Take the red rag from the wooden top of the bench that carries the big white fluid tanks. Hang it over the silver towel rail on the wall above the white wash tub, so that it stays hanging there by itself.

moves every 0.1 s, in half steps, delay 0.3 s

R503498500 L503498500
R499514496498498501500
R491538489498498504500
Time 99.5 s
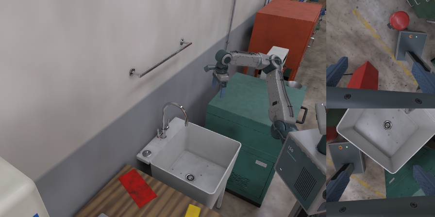C535 R585693563500600500478500598110e667661593 L644650304500600500478500598110e719633337

R480566483497496505500
R471590478496494508500
R464608473495492509500
R459620467495490512500
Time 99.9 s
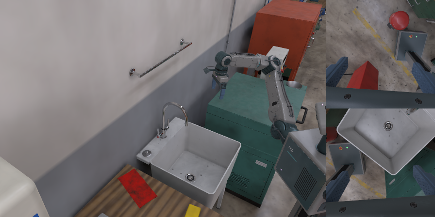C535 R584696562499600499477500597110e666663595 L644650304500600500478500598110e719633337

R456620464493490514500
R458616462493490514500
R458610462493492514500
R458606462494492515500
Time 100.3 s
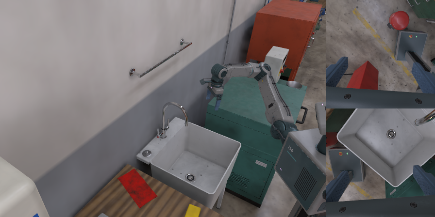C535 R577717557493600496472502596110e656683603 L644650305500600500478500598110e719633337

R454604460494492515500e441642505
R454602460494492515500
R455594465495492512500e453630487
R459580464496492511500e445660475
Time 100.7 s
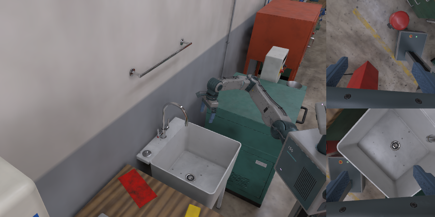C535 R570733551486599492468503595110e648702607 L644650305500600500478500598110e719633337

R460570465495494509500e441666464
R454570460496494511500
R445578453496494511500
R434584443496492511500
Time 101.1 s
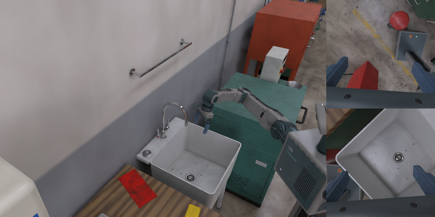C535 R562749545480597489463503593110e640725605 L644650305500600500478500598110e719633337

R423586434496492511500
R416582427497492513500
R412576423497492513500
R410570421498490510500
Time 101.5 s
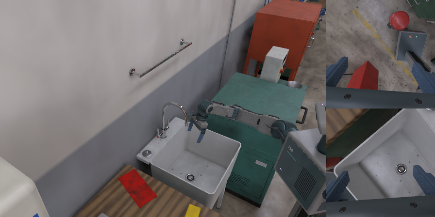C535 R550764536474595485459503591110e626761589 L644650305500600500478500598110e720633337

R408566421499490508500
R405562418499490508500
R404558416501490507500
R404552416501490504500
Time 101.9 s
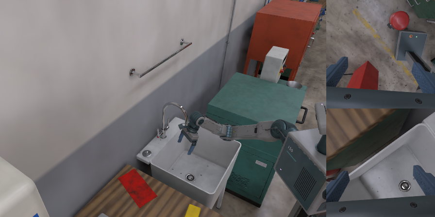C535 R535777524469593482454502589110e615783564 L644650304500600500478500598110e720633337

R402550415503490503500
R402548415503490500500
R404546413504490499500
R405544415506490495500
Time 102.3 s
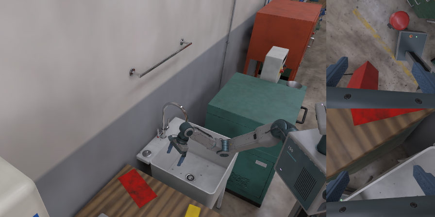C535 R521785511468593480449501586110e608790545 L644650304500600500478500598110e720633337

R408544415508490494500
R413542421508490494500
R422538429506490495500
R437532443505492493500
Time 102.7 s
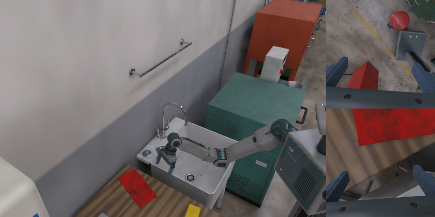C535 R504794497472594481444500583110e598789523 L644650304500600500478500598110e720633337

R450524456503494495500
R467516473503496497500
R484506487502498499500
hold
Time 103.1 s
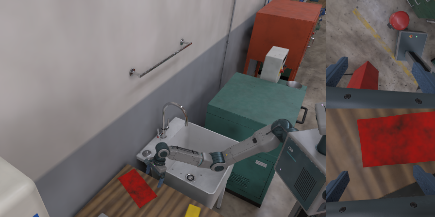C535 R491801484478596483439500579110e588779505 L644651304500600500478500598110e720633337

hold
R501498504
hold
R498504501500500500460
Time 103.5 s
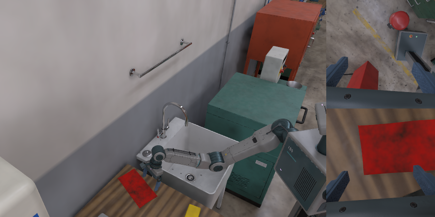C535 R489802482479596483438500579110e586776503 L644651304500600500478500598110e720633337

R489516493500500500460
R479532484500500500460
R469546476
R465558474498500501471
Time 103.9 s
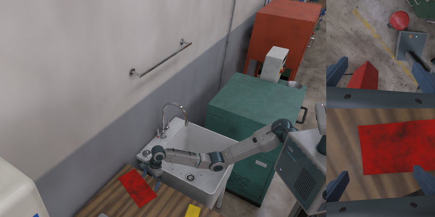C535 R488803481479596483438500579110e586776503 L644651304500600500478500598110e720633337

R468564474
R473566481
R481560487
R489554493
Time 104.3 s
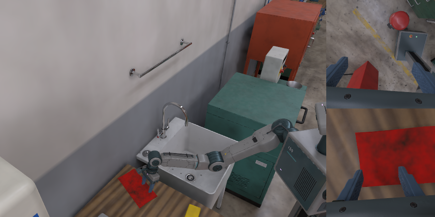C535 R482812477479596483438500579060e583771500 L644651304500600500478500598110e720633337

R496542495
R499532498501500502487
R500518503
R498506504500500500490
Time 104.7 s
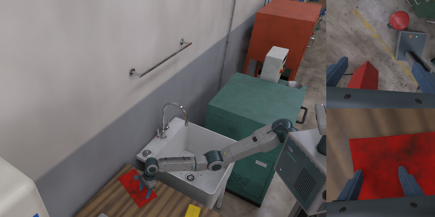C535 R479822475478596483439500579060e581768498 L644651304500600500478500598110e720633337

R500506506500500500490
R498506507500500500490
R500506506500500500490
R501506507500500500490
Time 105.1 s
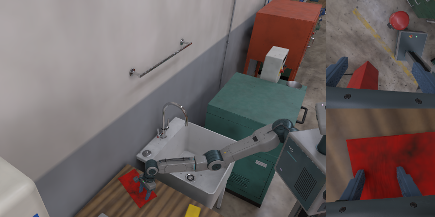C535 R479824475478596483438500579047e580766497 L645650304500600500478500598110e720633337

R502506506500500500490
R501506504502500499490
R503506503502500499490
R503506503502500499490
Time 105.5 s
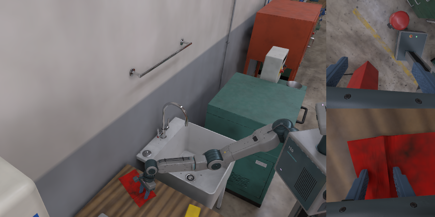C535 R479824475478596483438500579037e580766498 L644651304500600500478500598110e720633337

R503506503500500500490
R503506503500500500490
R504506505500500500490
R504506505500500500490
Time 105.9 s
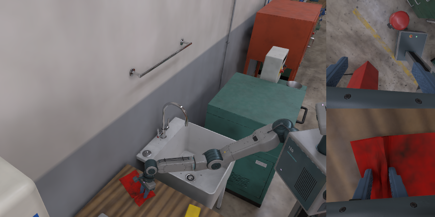C535 R478824475478596483438500579027e580765497 L644651304500600500478500598110e720633337

R503506503500500500490
hold
R503506503500500500491
R502506506500500500491
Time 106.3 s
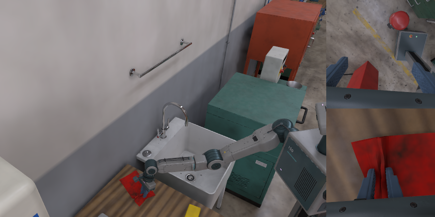C535 R479824475478596483438500579018e580766498 L644651304500600500478500598110e720633337

R501506507500500500490
R501504507502502499490
R499504508502502499495
R499502508502500499495
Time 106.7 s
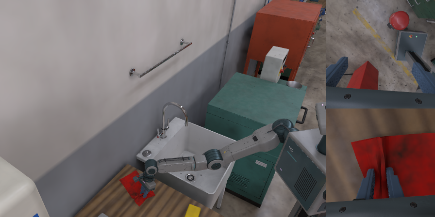C535 R478824476478596483438500578019e580766498 L644651304500600500478500598110e720633337

R499500508500500500495
R501496507
R501492504
R503482503
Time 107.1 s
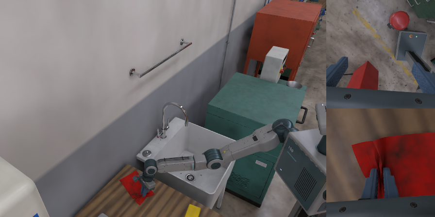C535 R478824476478596483438500579009e580765498 L644651304500600500478500598110e720633337

R503466503
R503444503
R502424506501500502500
R501402507508498506500
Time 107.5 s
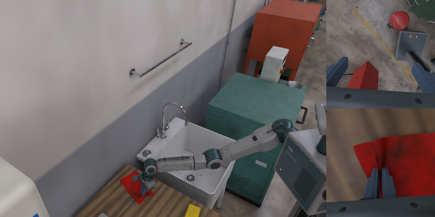C535 R478822477478596483438500579005e580765498 L644650304500600500478500598110e720633337

R502384512516496516500
R502368514524496522500
R504358520526496525500
R508354528527496527500
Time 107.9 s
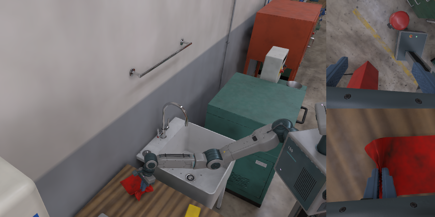C535 R477807477475596487438495578005e580766498 L644650304500600500478500598110e720633337

R511354535527496527500
R515362542527496527500
R519370547526496525500
R520388546524496522500
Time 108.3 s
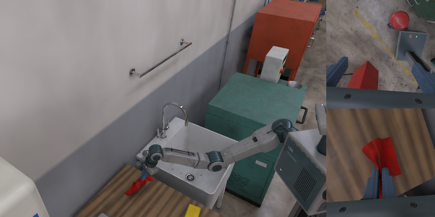C535 R478784481461592500438474574005e582768496 L644651304500600500478500598110e720633337

R522406542520496517500
R517436530513498513500
R511464519
R505486509
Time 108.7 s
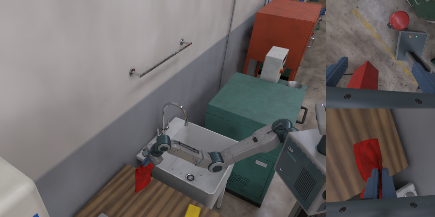C535 R481766487450586510441458568005e582769496 L644651304500600500478500598110e720633337

hold
hold
hold
hold
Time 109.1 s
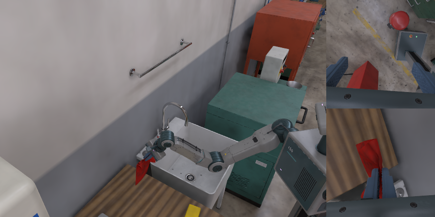C535 R482760490447584514442452566005e582769496 L644651304500600500478500598110e720633337

R504496505
hold
R504496505
hold
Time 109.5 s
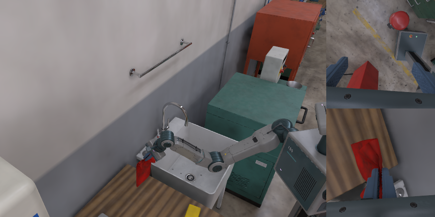C535 R482760490447584514442452566005e582769496 L644651304500600500478500598110e720633337

hold
hold
hold
hold
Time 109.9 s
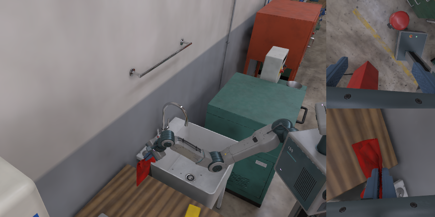C535 R482760490447584514442452566005e582769497 L644651304500600500478500598110e720633337

hold
hold
hold
hold
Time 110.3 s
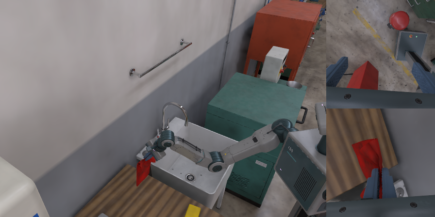C535 R483760490447584514442452566005e582769497 L644651304500600500478500598110e720633337

hold
hold
R510468518505498503500
R518438534509498508500
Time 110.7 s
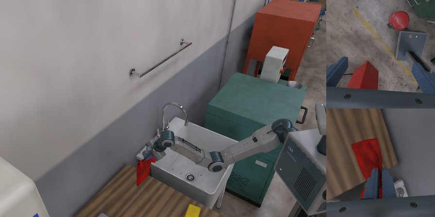C535 R482760490447584514442452566005e582769497 L644651304500600500478500598110e720633337

R526414546512498511500
R528408549512498511500
R531402555513498513500
R532394560514498514500
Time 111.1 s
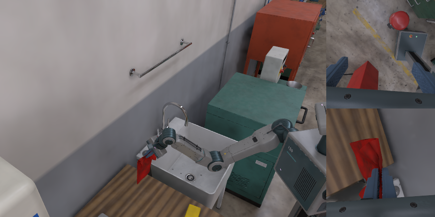C535 R484755493445582516443449564005e582769497 L644651304500600500478500598110e720633337

R533384564516498516500
R535376567517498517500
R535372570518498519500
R538372570520496517500
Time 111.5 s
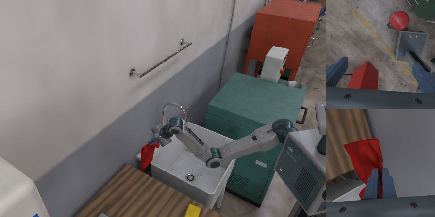C535 R489738502439576521446440559005e580766501 L644650304500600500478500598110e720633337

R538370570521496519500
R538370570521496519500
R536370571521498522500
R536368571521498522500
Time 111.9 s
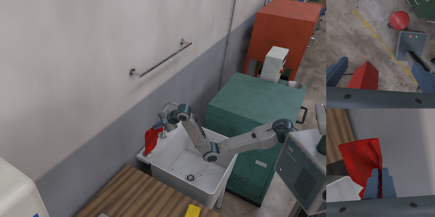C535 R494718513431567527451429551005e577760507 L644651304500600500478500598110e720633337

R536368571522496523500
R536368571524496522500
R536368571522496520500
R536368571521498519500
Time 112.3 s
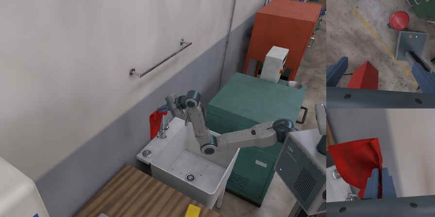C535 R500696524424555533459419541004e573751513 L644650304500600500478500598110e720633337

R535368570517498517500
R535370570516498516500
R533370571514498514500
R531370571514496514500
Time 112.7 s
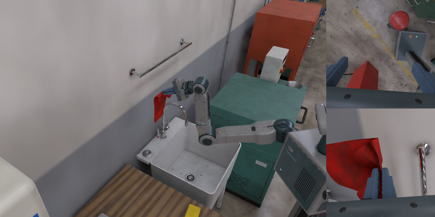C535 R507672537417540538469409529004e571738522 L644650304500600500478500598110e720633337

R531368571514496514500
R529368572514498514500
R528370573514498514500
R524372572513498515500
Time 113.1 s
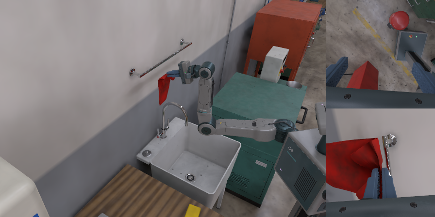C535 R511651549413531539476405521004e570723529 L644650304500600500478500598110e720633337

R519380570513498515500
R514388569512498514500
R508392574512498511500
R500396578509498508500
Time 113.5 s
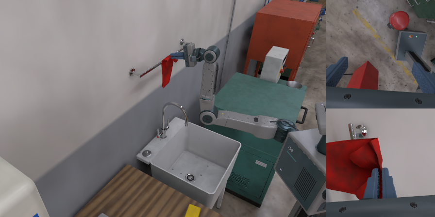C535 R515630560411521540483402513004e572708534 L644650304500600500478500598110e720633337

R486406582
R470422585
R453444581
R441464573
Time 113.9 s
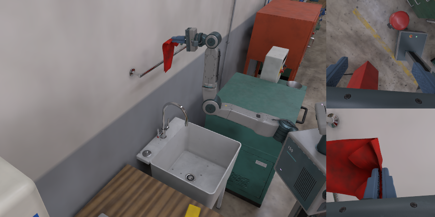C535 R515615571410515540487401508004e574697537 L644650304500600500478500598110e720633337

R436482564
R434492555
R436502548
R441512542
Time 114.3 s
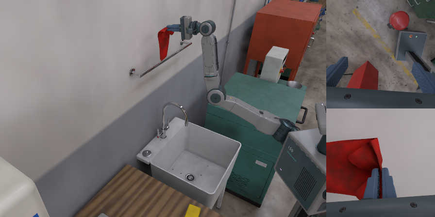C535 R507606584410515540487401507004e579683540 L644650304500600500478500598110e720633337

R452528533
R464546525
R476562515
R486572509499500498500
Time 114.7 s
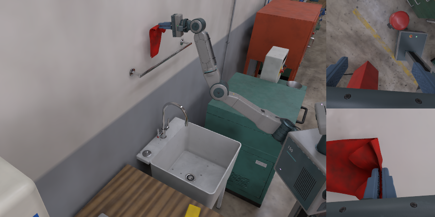C535 R496606592409514540487401507004e583676542 L644650304500600500478500598110e720633337

R495578504496500495500
R501584502495500494500
R504590502496500493500
R504598499495500491500
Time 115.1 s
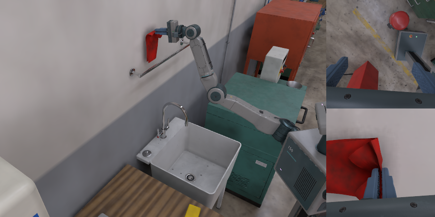C535 R492617595410515540487401508004e581683545 L644650304500600500478500598110e720633337

R506602500495500491500
R509604495494500490500
R525594487494500490500
R545578473493500488500
